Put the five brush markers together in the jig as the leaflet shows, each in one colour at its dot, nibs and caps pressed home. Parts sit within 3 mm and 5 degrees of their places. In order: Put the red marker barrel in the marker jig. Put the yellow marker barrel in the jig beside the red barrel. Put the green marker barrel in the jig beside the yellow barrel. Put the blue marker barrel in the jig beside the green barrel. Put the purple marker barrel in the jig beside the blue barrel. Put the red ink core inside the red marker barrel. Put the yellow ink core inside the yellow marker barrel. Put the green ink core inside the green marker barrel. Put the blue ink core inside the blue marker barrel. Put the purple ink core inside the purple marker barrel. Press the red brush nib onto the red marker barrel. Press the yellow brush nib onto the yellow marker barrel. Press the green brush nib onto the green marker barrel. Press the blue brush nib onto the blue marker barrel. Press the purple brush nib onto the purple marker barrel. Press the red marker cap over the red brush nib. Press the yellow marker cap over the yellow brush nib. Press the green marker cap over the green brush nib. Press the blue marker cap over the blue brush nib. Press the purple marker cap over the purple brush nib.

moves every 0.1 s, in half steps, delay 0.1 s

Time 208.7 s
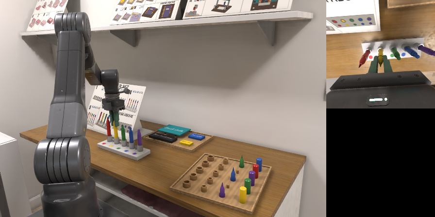C516 R434605552500600500579500438014e423494476

R499502498
R499504498
R501504498
R501506496
hold
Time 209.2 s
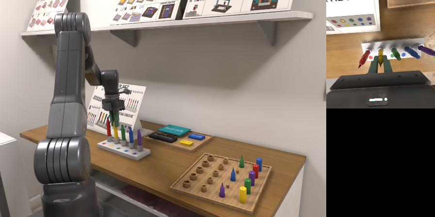C516 R435605552500600500579500438014e423494476

hold
R501502496
R501500496
R501498496
R501494498
R501492498
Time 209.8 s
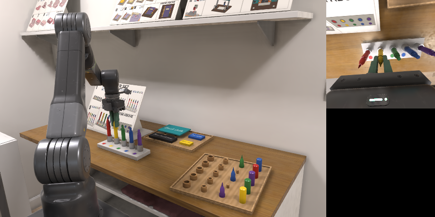C516 R435605552500600500579500438014e423494476

R501492498
hold
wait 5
R499500498
R499502498
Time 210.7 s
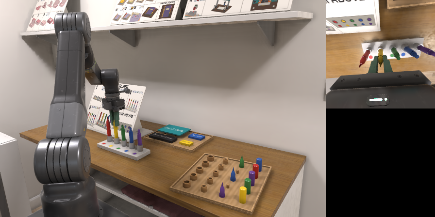C516 R435604552500600500579500438014e423494476

R501502498
R501502496
R499502496
R499502498
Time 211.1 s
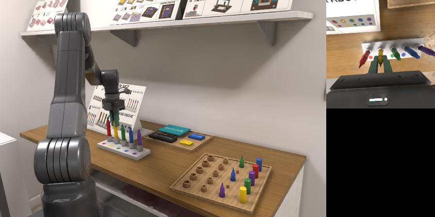C516 R435605552500600500579500438014e423494476

R499502498
R501498498
hold
hold
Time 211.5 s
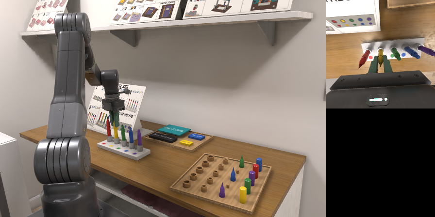C516 R435605552500600500579500438014e423494477

hold
hold
hold
R499498498500500500517
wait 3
R501498496
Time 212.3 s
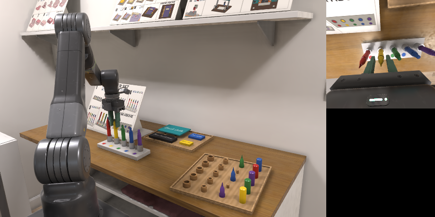C516 R434605552500600500579500438031e423494477

hold
hold
R501496498
R501486498
R499472498
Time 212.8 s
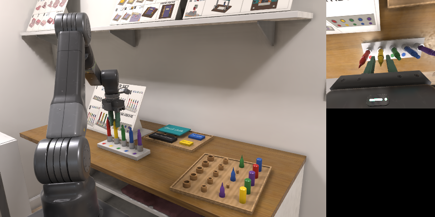C516 R434605552500600500579500438031e423494476

R499456496
R499446496
R501450496
R505458497
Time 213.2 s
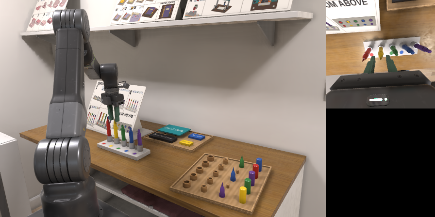C516 R434597552500600500579500438031e423491473

R515466492
R527472485
R544478477
R558484470
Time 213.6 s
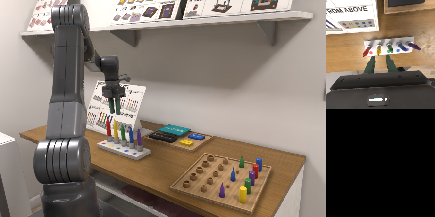C516 R437589550500600500579500438031e425488469

R572492464
R584498458
R591502454
R596506451501500498503
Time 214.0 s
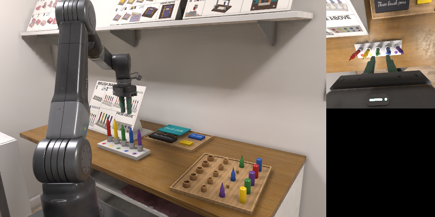C516 R453587543499600500579500438031e431485464

R599510450
R600510451
R601508449
R601508449
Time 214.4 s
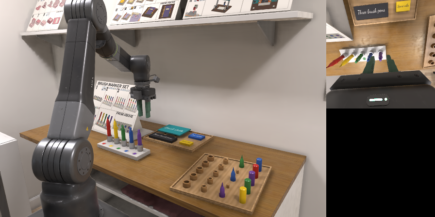C516 R475589533500600500579500438034e440484461

R599506448
R597506450
R594508451
R594510451
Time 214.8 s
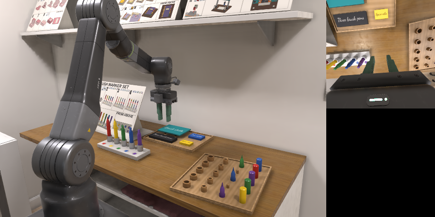C516 R497591522500600500579500438034e450485458

R595510449
R597510448
R601510449
R602510451
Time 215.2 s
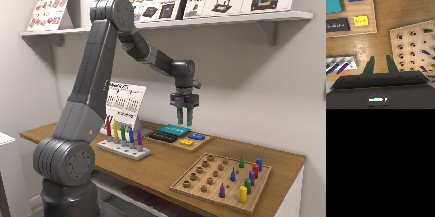C516 R518594511500600500579500438034e461487457

R600510453
R596508453
R594512453
R592518452
